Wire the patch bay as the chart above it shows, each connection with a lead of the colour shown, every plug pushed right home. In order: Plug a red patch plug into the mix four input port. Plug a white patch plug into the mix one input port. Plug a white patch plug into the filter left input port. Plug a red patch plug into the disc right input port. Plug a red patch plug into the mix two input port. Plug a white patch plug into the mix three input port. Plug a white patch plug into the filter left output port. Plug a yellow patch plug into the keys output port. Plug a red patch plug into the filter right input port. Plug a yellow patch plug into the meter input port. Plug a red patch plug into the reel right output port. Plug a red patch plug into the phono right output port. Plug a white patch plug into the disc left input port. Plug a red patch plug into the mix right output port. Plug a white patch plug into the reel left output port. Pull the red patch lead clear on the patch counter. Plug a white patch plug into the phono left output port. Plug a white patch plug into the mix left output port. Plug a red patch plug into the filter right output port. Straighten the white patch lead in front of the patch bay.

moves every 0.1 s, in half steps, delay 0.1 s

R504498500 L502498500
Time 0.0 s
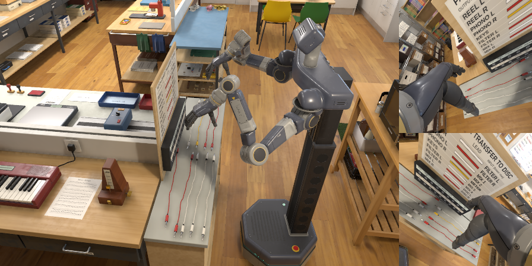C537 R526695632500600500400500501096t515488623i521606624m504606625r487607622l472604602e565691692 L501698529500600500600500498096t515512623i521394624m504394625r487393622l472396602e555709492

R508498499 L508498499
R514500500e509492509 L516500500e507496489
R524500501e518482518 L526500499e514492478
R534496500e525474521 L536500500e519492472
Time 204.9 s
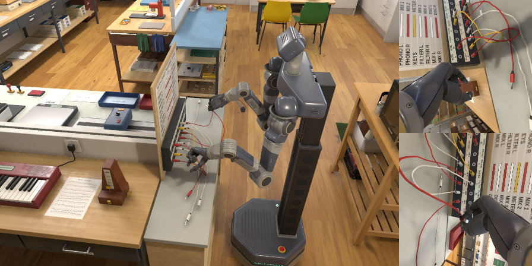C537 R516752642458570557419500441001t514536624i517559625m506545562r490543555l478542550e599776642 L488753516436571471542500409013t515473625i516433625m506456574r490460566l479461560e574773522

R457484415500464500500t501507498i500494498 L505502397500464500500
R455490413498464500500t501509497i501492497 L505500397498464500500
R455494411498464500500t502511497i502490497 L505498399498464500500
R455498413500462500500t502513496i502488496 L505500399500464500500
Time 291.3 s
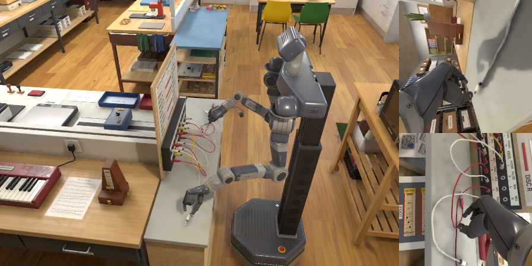C537 R520790664464585539422496437008t515530624i516563626m506543574r490540566l479539559e621774631 L486790486468570436593511466013t515473624i515434625m507456575r490460566l478461559e595776534

R507498493501532494500
R505498495501526496500
R505500495500518496500
R506500497500510498500
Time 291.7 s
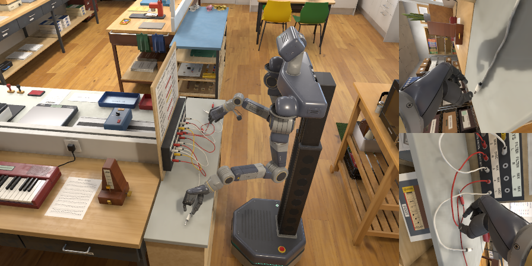C537 R522790662479586546409500458008t515530624i516563626m506543574r490540566l479539559e623773631 L486790486468570436593512466013t515473624i515434625m507456575r490460566l478461559e595776534

R504500500
hold
hold
hold
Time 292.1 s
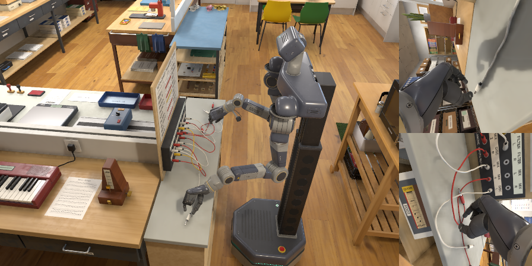C537 R523790662482587547408501462008t515530624i516563626m506543574r490540566l479539559e624773631 L486790486468570436593512466013t515473624i515434625m507456575r490460566l478461559e595776534

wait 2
R502502502
hold
R502500500
R502498500
R502500500500502500500
R502506498500508500500
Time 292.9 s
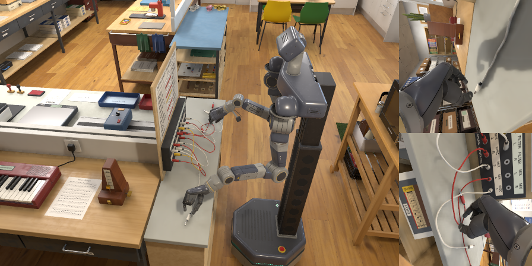C537 R523791662482587547408501462008t515530624i516563626m506543574r490540566l479539559e624773631 L486790486468570436593512466013t515473624i515434625m507456575r490460566l478461559e595776534

R501514496498512500500
R501520496498514500500
R501522496500514500500
R502520498500512500500
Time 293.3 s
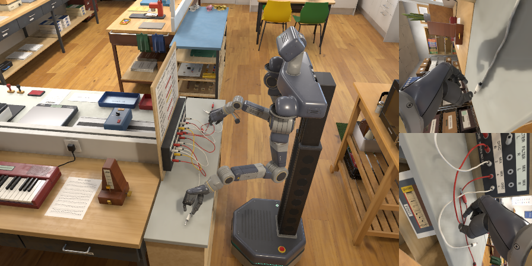C537 R523794661485587547405501469008t515530624i516563626m506543574r490540566l479539559e625773631 L486790486468570436593512466013t515473624i515434625m507456575r490460566l478461559e595776534

R502516498500508502500
R502512500
R502508500500502500500
hold
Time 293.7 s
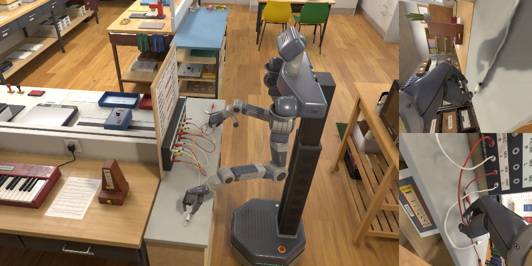C537 R523797660488587548403500475008t515530624i516563626m506543574r490540566l479539559e627772630 L486790486468570436593512466013t515473624i515434625m507456575r490460566l478461559e595776534

hold
hold
Rt499504501i500494500
hold
Rt500504500i501494500
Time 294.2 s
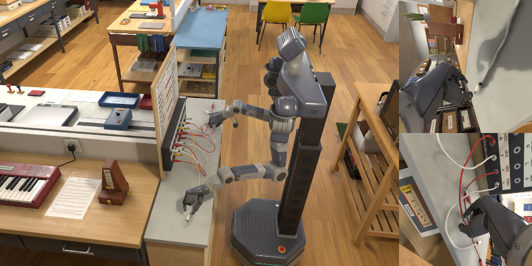C537 R523798660489587548403501476005t515532624i515561626m506543574r490540566l479539559e626772630 L486790486468570436593512466013t515473624i515434625m507456575r490460566l478461559e595776534

Rt500506500i501494500
Ri501494500
Rt500505500i500494499
Rt500506499i501493498
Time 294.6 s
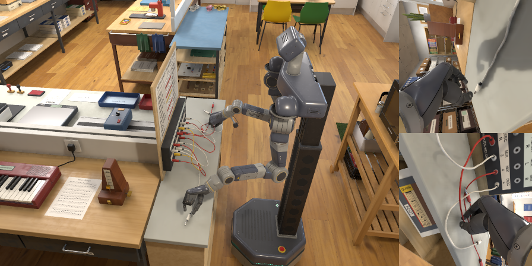C537 R523798660489587548403501476000t515537625i516554626m506543574r490540566l479539559e626772630 L486790486468570436593512466013t515473624i515434625m507456575r490460566l478461559e595776534

Rt500507499
Rt500507499
Rt501508497i501492497m500500499r500500499
Rt502515494i503484494m500500497r500500497l500501498
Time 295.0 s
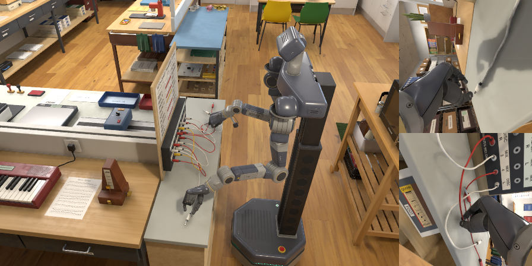C537 R523798660489587548403501476000t515539625i516554626m506543574r490540566l479539559e626772630 L486790486468570436593512466013t515473624i515434625m507456575r490460566l478461559e595776534

Rt502521491i504478491l501500497
Rm500500497r500500497l501501497
Rm500500497r500500497l501501498
Rm500500497r500500497l500500498
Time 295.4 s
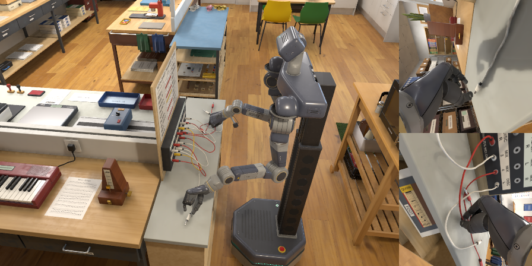C537 R523798660489587548403501476000t515540624i517552626m506543571r490540562l479540556e626772630 L486790486468570436593512466013t515473624i515434625m507456575r490460566l478461559e595776534

Rm500500497r500500497l500500498
Rm500500497l500500498
R500494502m500500497r500501497l500501498
R499488504500498500500m500500497l500501498
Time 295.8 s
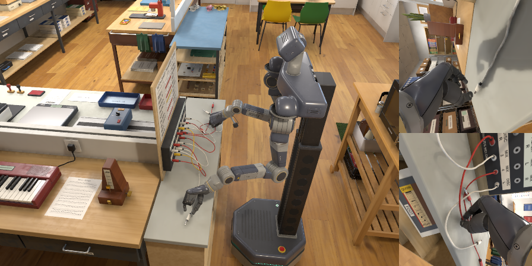C537 R523798660489587548403501476000t515540624i517552626m506543567r490540559l479540554e626772630 L486790486468570436593512466013t515473624i515434625m507456575r490460566l478461559e595776534

R497478508500494500500m500500497r500501498l500501498
R494470513500492500500m500501498r500501498
R488458518500490500500l500501499
R484448520498486500500m500501499r499501499
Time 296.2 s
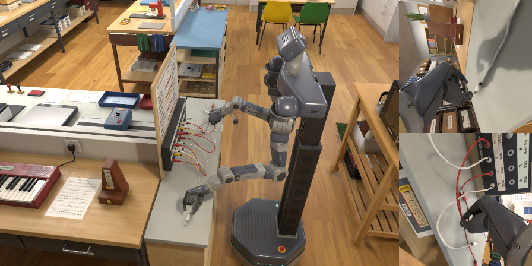C537 R521792662487587548404501472000t515540624i517552626m506544563r490542556l478541551e623773632 L486790486468570436593512466013t515473624i515434625m507456575r490460566l478461559e595776534

R481442523498484500500r499501499
R478440521500484500500
R476438521500484500500r500501500
R476438519500482500500
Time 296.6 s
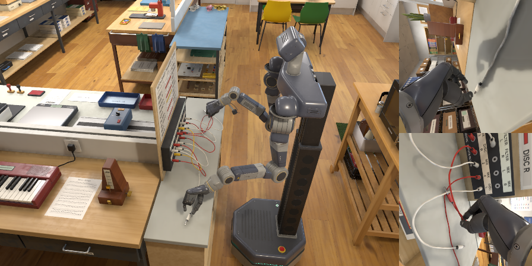C537 R516780667481587545408500460000t515540624i516552626m506545563r490543556l478542551e612776638 L486790486468570436593511466013t515473624i515434625m507456575r490460566l478461559e595776534

R476436519500482500500
R476436517500482500500
R476438517500480500500
R476438517500480500500
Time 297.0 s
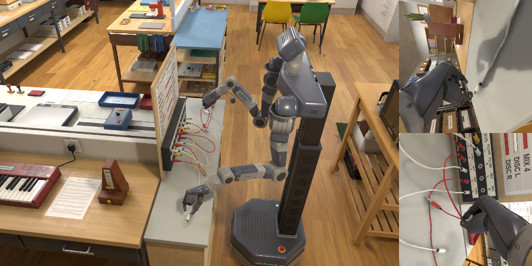C537 R509764671474587542416501446000t515540624i516552626m506545563r490543556l478542551e592774651 L486790486468570436593512466013t515473624i515434625m507456575r490460566l478461559e595776534

R476438517498480500500e435474559
R476438515498480500500
R478442515500482500500
R477448511500484502500
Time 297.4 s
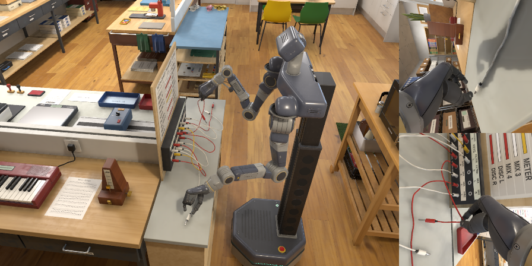C537 R504753674468587538424500435000t515540624i516552626m506545563r490543556l478542551e581769660 L486790486468570436593512466013t515473624i515434625m507456575r490460566l478461559e595776534

R481456508500486502500
R487466508500490500500
R491476505500492500500
R494484503
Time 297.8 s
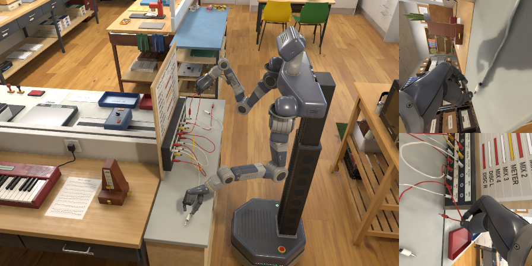C537 R500744676465587535430500428000t515540624i517552626m506545563r490543556l478542551e571763667 L486790486468570436593511466013t515473624i515434625m507456575r490460566l478461559e595776534

R498490502500498500500t502518493
hold
hold
R504498501
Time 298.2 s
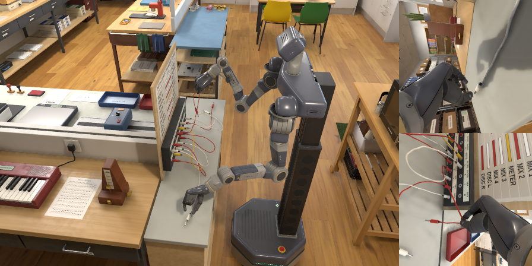C537 R499743676464587534432500427000t515542624i517551626m506545563r490543556l478542551e569761669 L486790486468570436593512466013t515473624i515434625m507456575r490460566l478461559e595776534

hold
hold
hold
hold
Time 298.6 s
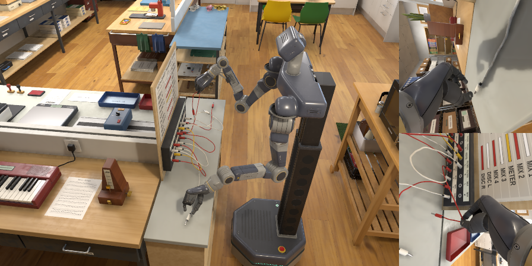C537 R499743676464587534432500427000t515542624i517551626m506545563r490543556l478542551e569761669 L486790486468570436593511466013t515473624i515434625m507456575r490460566l478461559e595776534

hold
hold
hold
hold
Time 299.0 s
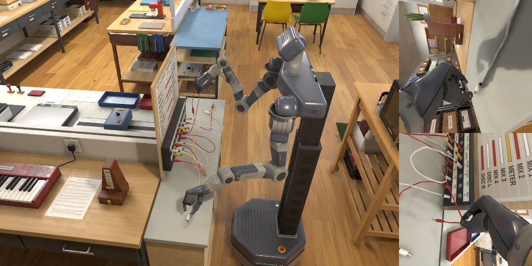C537 R499743676464587534432500427000t515542624i517551626m506545563r490543556l478542551e569761669 L486790486468570436593511466013t515473624i515434625m507456575r490460566l478461559e595776534

hold
hold
hold
hold
